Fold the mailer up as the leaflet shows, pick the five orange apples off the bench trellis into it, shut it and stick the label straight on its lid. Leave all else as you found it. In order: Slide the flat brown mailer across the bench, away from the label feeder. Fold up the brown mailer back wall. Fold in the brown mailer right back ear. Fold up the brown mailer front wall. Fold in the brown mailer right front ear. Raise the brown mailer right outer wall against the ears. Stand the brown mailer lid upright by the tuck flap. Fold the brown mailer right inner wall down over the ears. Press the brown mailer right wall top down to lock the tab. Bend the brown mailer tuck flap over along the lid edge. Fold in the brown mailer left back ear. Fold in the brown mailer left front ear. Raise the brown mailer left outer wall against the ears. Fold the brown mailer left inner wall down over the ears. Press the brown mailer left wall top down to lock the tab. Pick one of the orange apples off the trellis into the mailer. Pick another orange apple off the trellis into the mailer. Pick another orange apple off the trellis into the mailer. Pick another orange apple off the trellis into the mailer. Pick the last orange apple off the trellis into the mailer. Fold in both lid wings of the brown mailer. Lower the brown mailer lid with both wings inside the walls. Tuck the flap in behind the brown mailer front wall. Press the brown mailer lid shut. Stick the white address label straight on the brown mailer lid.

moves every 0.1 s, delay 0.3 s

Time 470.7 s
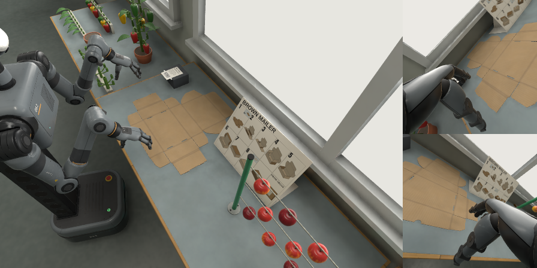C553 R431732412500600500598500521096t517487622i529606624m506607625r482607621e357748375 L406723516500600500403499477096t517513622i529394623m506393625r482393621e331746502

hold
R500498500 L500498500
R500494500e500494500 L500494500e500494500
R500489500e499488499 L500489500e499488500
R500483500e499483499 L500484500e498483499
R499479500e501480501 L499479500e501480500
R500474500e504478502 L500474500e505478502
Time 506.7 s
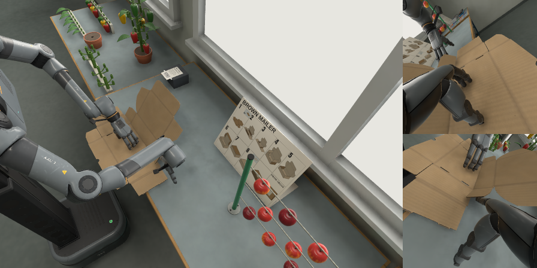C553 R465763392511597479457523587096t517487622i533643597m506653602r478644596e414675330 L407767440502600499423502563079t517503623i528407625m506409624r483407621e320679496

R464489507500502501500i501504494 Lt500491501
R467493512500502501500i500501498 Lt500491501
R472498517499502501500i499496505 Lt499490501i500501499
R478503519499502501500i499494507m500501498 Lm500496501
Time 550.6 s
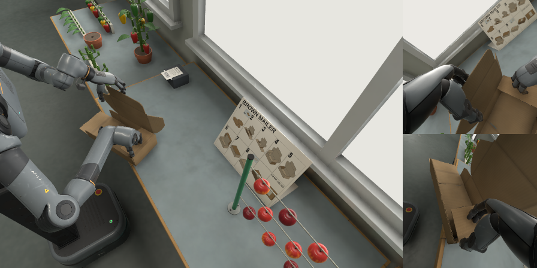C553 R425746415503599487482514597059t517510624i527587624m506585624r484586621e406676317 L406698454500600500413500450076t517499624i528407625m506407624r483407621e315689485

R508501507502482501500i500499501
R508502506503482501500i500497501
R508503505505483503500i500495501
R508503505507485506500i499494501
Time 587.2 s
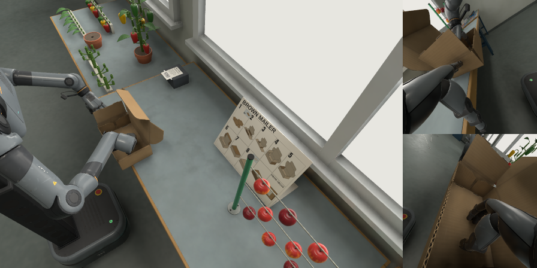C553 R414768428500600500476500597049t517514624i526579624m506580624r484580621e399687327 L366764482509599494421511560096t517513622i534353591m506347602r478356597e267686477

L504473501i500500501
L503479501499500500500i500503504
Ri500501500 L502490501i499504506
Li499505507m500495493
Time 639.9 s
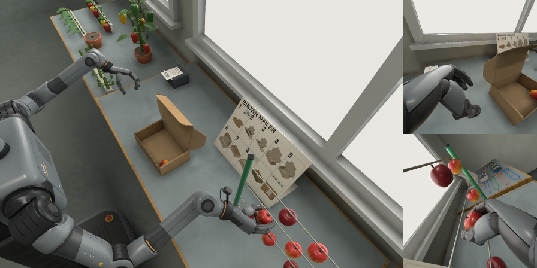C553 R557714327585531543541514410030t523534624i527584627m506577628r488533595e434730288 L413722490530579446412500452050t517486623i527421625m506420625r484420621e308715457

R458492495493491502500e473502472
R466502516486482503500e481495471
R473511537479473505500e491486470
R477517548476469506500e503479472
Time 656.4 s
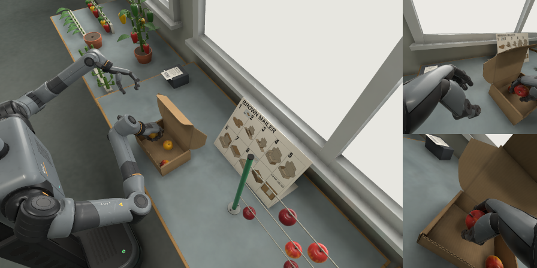C553 R445756436500600500580500560028t522534624i527581627m506576628r488533595e446716333 L413722490530579446412500452050t517486623i527421625m506420625r484420621e308715457

R504513494
R506507492
R507504491e505499491
R506504491
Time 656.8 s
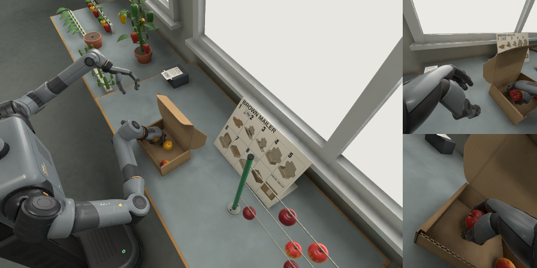C553 R446765436500600500580500560028t522534624i527581627m506576628r488533595e445719331 L413722490530579446412500452050t517486623i527421625m506420625r484420621e308715457

R504502495
hold
hold
hold
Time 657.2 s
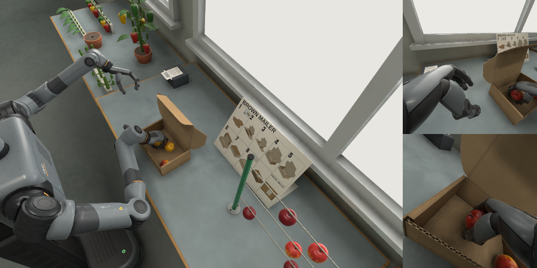C553 R449767433500600500580500560028t522534624i527581627m506576628r488533595e446718328 L413722490530579446412500452050t517486623i527421625m506420625r484420621e308715457

R500500499t500505499i500501500m500499500
Rt499494500i501505500m500502499
Rt498491501i501505500
Rt499491501i501505500
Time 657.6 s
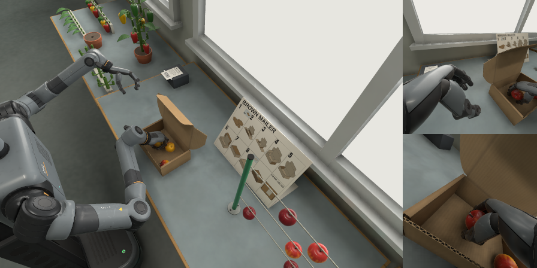C553 R449767433500600500580500560028t522534624i527581627m506576628r488533595e446718328 L413722490530579446412500452050t517486623i527421625m506420625r484420621e308715457

Rt499491500i501505499m500502499
Rt499491500m500502499
Rt499491500m500502499
Rt499491500i500502499m500502499
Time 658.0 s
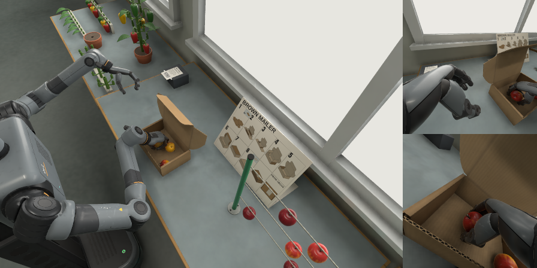C553 R449767432500600500580500560041t521525625i527587627m506578627r488533595e446719328 L413722490530579446412500452050t517486623i527421625m506420625r484420621e308715457

Rt499491499i500502499m500503499
Rt499492499
Rt499492499m500504500
Ri500499500m500504500
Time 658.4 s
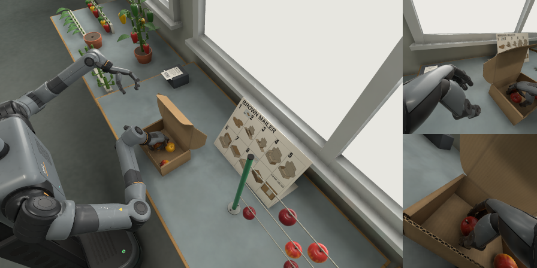C553 R449767432500600500580500560054t520515625i528591626m506580626r488533595e446719328 L413722490530579446412500452050t517486623i527421625m506420625r484420621e308715457

Ri500499500m500504500
Rm500504500
R500497500m500504500
R499485500
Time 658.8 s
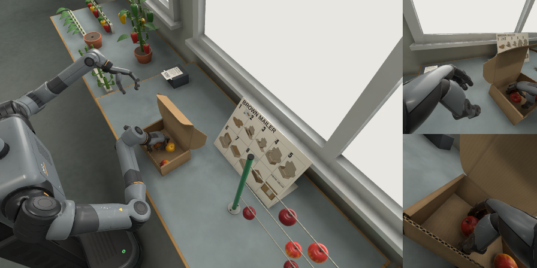C553 R449767432500600500580500560065t518506624i528591625m506585625r488533595e446719328 L413722490530579446412500452050t517486623i527421625m506420625r484420621e308715457

R499473499m500503499
R496466496m500503499
R497464492e509490498
R507464484
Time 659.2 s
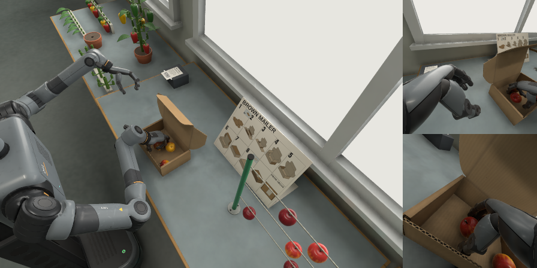C553 R449762432500600500580500560068t518506624i528591625m506589625r488533595e447717328 L413722490530579446412500452050t517486623i527421625m506420625r484420621e308715457

R520467474500502500500
R531478462500505500500
R537489452499508500500e509495456
R539496446499509500500e506494450
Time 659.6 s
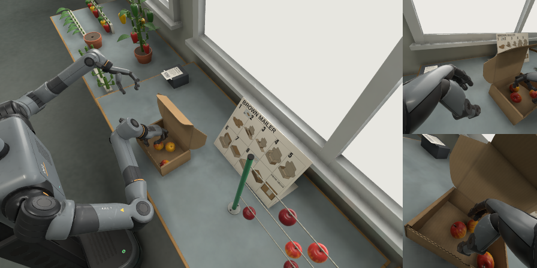C553 R451747427500600501580500560069t518506623i528591625m506591624r488533595e452713323 L413722490530578446412500452050t517486623i527421625m506420625r484420621e308715457

R540497446500510500500e502493449
R542495449502510501500e499492450
R545492454505510501500e496490452
R551487461510509502500e493488455
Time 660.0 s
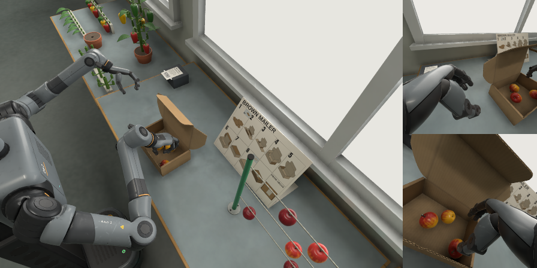C553 R467742406500600500586500550069t518506623i528591625m506592624r488533595e454711302 L413722490530579446412500452050t517486623i527421625m506420625r484420621e308715457

R555483466514509502500e491488459
R555481467516510501500e489490464
R553481464517512500500e487492467
R546482458518516499500e481495465
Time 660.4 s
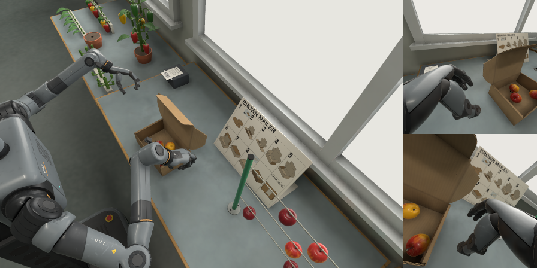C553 R488737388498599512593497537069t518506623i528591625m506592624r488533595e452706282 L413722490530579446412500452050t517486623i527421625m506420625r484420621e308715457

R537483450519520497500
R531484443519523495500
R526486441519525494500
R525486439519527494500
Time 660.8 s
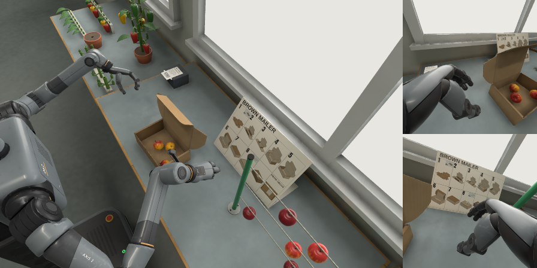C553 R510729372504593538598490515069t518506623i528591625m506592624r488533595e443704266 L413722490530578446412500452050t517486623i527421625m506420625r484420621e308715457

R525487440518527494500
R525487441518527494500e470526496
R525488441519528494500e475526503
R525488441519528494500e480527510
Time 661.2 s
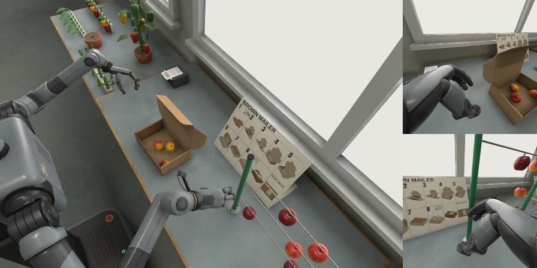C553 R523721346529577557595483474069t518506623i528591625m506592624r488533595e428711256 L413722490530579446412500452050t517486623i527421625m506420625r484420621e308715457

R525488442519527494500e487526516
R526488443519527495500e495524520
R526487445519527495500e503520524
R526488448518526495500e509515525
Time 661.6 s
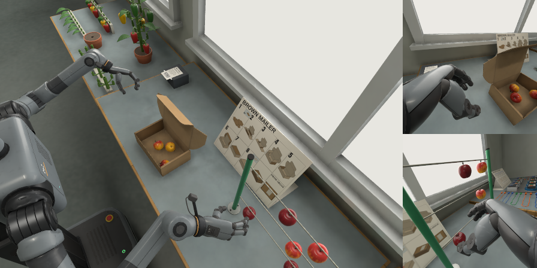C553 R535714320559557558575489435069t518506623i528591625m506592624r488533595e419721259 L413722490530579446412500452050t517486623i527421625m506420625r484420621e308715457

R528491454517524495500e517510526
R532499475512517496500e523504526
R534506495506510498500e527498524
R531509507
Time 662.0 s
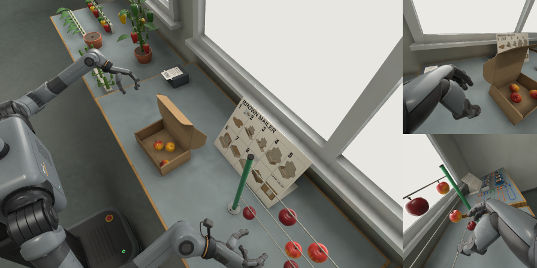C553 R548708296582537544545506411069t518506623i528591625m506592624r488533595e423727269 L413722490530579446412500452050t517486623i527421625m506420625r484420621e308715457

R524508511
R512504508
R503502504
hold
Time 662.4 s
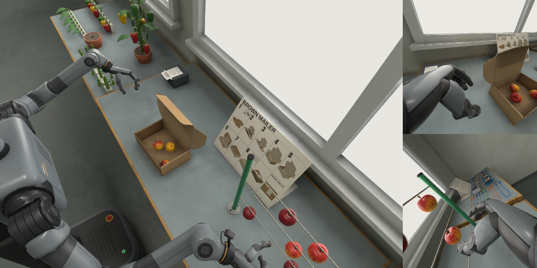C553 R562710292588531536533513407069t518506623i528591625m506592624r488533595e432726277 L413722490530579446412500452050t517486623i527421625m506420625r484420621e308715457

hold
hold
hold
hold
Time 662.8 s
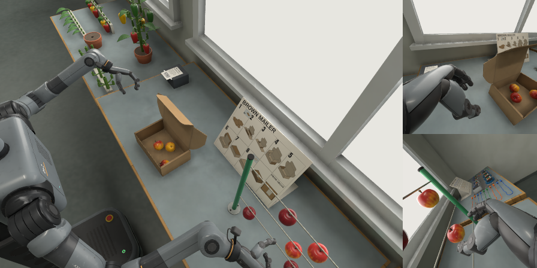C553 R563710293588531536533513407069t518506623i528591625m506592624r488533595e433726278 L413722490530579446412500452050t517486623i527421625m506420625r484420621e308715457

R500500501
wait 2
R501500500
R510504504
R520507508
R524509510
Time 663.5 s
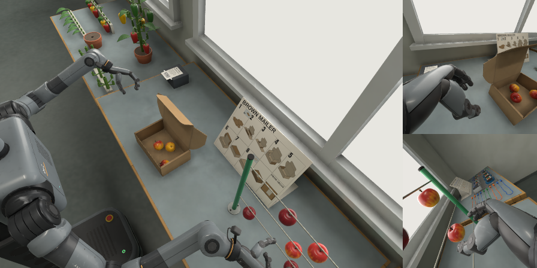C553 R564711294588531536533513407069t518506623i528591625m506592624r488533595e433726278 L413722490530579446412500452050t517486623i527421625m506420625r484420621e308715457

R523509509
R520507508e515491512
R517505507
R516504506
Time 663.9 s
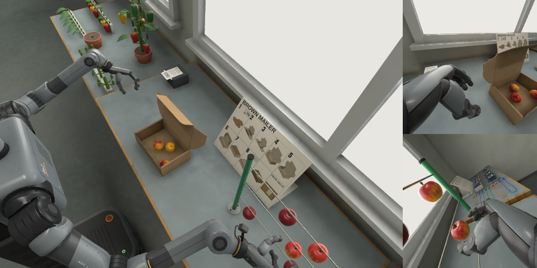C553 R572714297588531536533513407069t518506623i528591625m506592624r488533595e440723285 L413722490530579446412500452050t517486623i527421625m506420625r484420621e308715457

R515505506
R513503506
R511500504
hold
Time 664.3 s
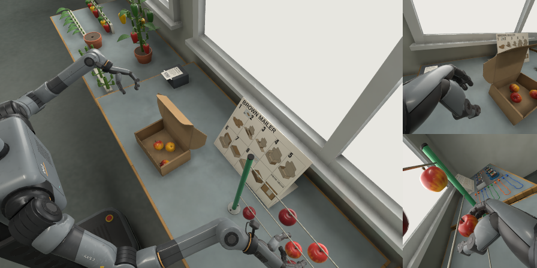C553 R580716300588531536533513407069t518506623i528591625m506592624r488533595e446720290 L413722490530579446412500452050t517486623i527421625m506420625r484420621e308715457

R501499500
hold
hold
Rt501508500i500495500m500496500
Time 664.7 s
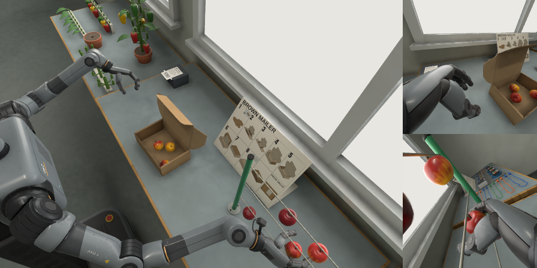C553 R584717301588531536533513407069t518506623i528591625m506592624r488533595e448718293 L413722490530579446412500452050t517486623i527421625m506420625r484420621e308715457

Rt501509500
Rt501509501i500498501m500498501
Rt501507501i500498501m500498501
Rt501507501i500498501m500498501
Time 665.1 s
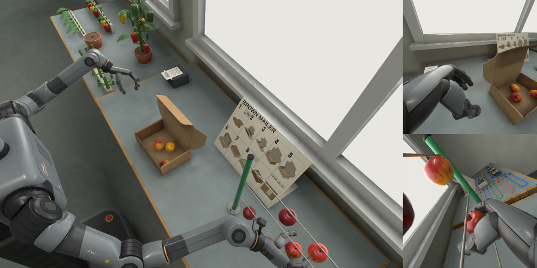C553 R584717301588531536533513407061t519511624i527587625m506589624r488533595e448718293 L413722490530579446412500452050t517486623i527421625m506420625r484420621e308715457

Rt501508500m500498501
Rt501508500i500498501m500498501
Rt501508500i500498501m500498501
Rt501507500m500498501
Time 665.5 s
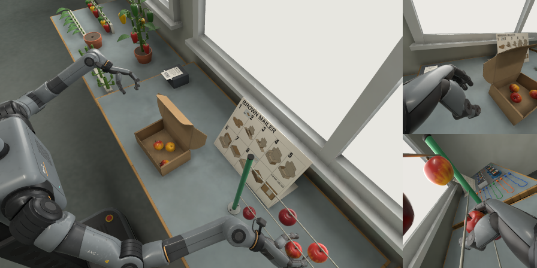C553 R584717301588531536533513407050t520519625i527585626m506587626r488533595e448718293 L413722490530579446412500452050t517486623i527421625m506420625r484420621e308715457

Rt501508499i500496500m500498501
Rt501508499i500496500m500498501
Rt501507499i500496500m500498501
R499499500t501507499m500498501
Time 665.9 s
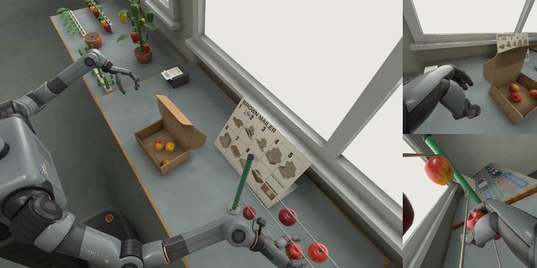C553 R584717301588531536533513407039t521528624i527583627m506585627r488533595e448718293 L413722490530579446412500452050t517486623i527421625m506420625r484420621e308715457

R494497497t501508499m500497501
R487495494t501508498m500497500
R479492491t501509498m500496500
R472490489t501509498m500496500e480512477
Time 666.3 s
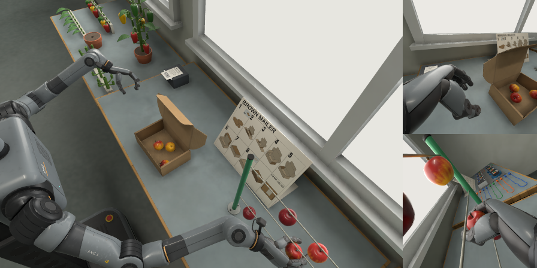C553 R583716301588531536533513407031t522534624i527581627m506582628r488533595e447718292 L413722490530579446412500452050t517486623i527421625m506420625r484420621e308715457

R463487485t501509498m500496500e474513471
R456485483e469513470
R453486488498497501500e466511470
R454490499495493502500e467507472
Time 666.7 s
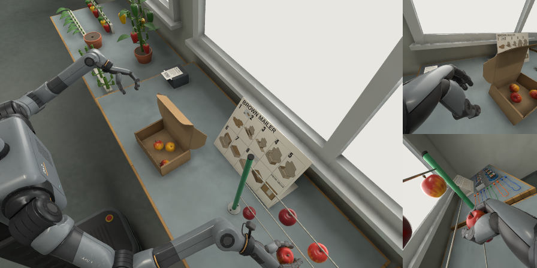C553 R570712296588531536533513407027t523537623i527583627m506577628r488533595e438724282 L413722490530579446412500452050t517486623i527421625m506420625r484420621e308715457

R461499520490486503500e471502473
R467507540485479504500e479496474
R471512552482475505500e487490476
R472514558481473506500e495484478
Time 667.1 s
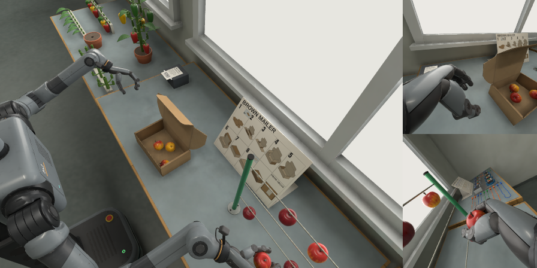C553 R551708297583536542543507410026t523537623i527584627m506576628r488533595e425727270 L413722490530579446412500452050t517486623i527421625m506420625r484420621e308715457

R472514559481472506500e502479480
R472515559480472506500e509476483
R473515560480472506500e517474488
R473514561481472506500e523473494
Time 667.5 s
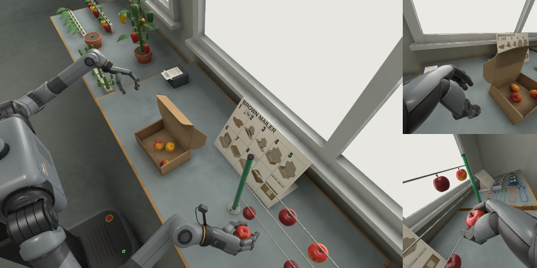C553 R537715321560556557574489433026t523537623i527584627m506576628r488533595e422721260 L413722490530579446412500452050t517486623i527421625m506420625r484420621e308715457

R473514560481473506500e528473501
R472514561480473506500e533474509
R472514561480472506500e536478518
R471514561481473506500e536483527
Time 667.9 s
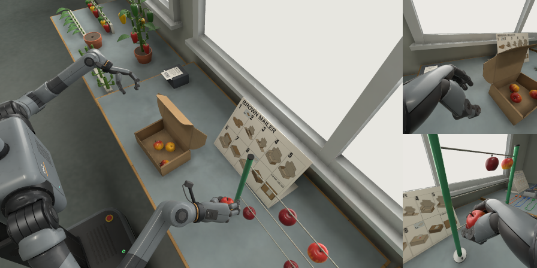C553 R524722347531577556595483472026t523537623i527584627m506576628r488533595e431710258 L413722490530579446412500452050t517486623i527421625m506420625r484420621e308715457

R468515557481476505500
R462515552481479504500
R453517544482483502500
R446518537483487500500
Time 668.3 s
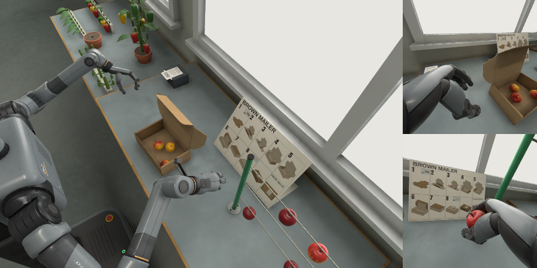C553 R510730372505593537598489515026t523537623i527584627m506576628r488533595e446704269 L413722490530579446412500452050t517486623i527421625m506420625r484420621e308714457

R444518533483490499500
R445517533485491498500e511509540
R451513537489492498500e509508543
R456508541493492499500
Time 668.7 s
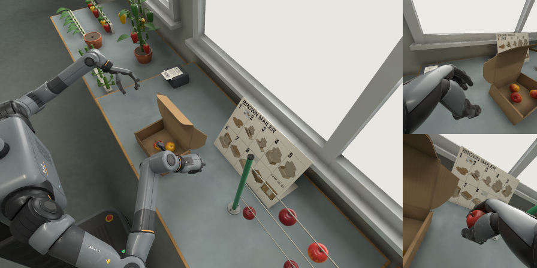C553 R487738388499599511593497537026t523537623i527584627m506576628r488533595e452707285 L413722490530579446412500452050t517486623i527421625m506420625r484420621e308715457

R461504545497493500500
R464502547500493501500
R465501547501493501500e497503546
R465501548500493500500e495500547
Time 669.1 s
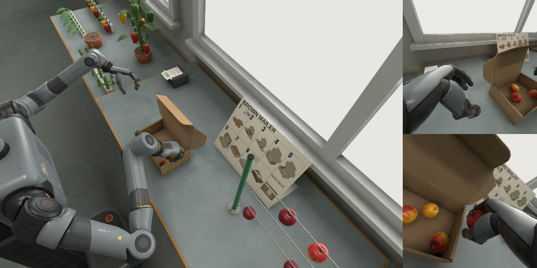C553 R467742406501600500588500547026t523537623i527584627m506576628r488533595e455711305 L413722490530579446412500452050t517486623i527421625m506420625r484420621e308715457

R466501548500494500500e492499546
R467502547501494500500e489498544
R474508543501495500500e487498539
R483513539501496500500e486498533
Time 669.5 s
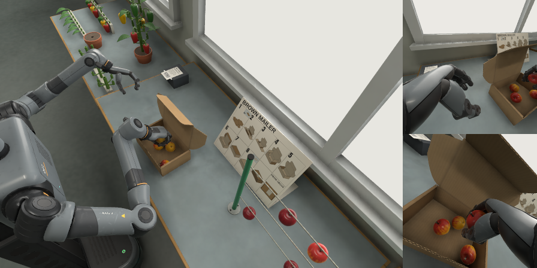C553 R452743427500600499583500556026t523537623i527584627m506576628r488533595e452711326 L413722490530579446412500452050t517486623i527421625m506420625r484420621e308715457

R492516531e487499525
R498515522e490499517
R500509511
R501503503
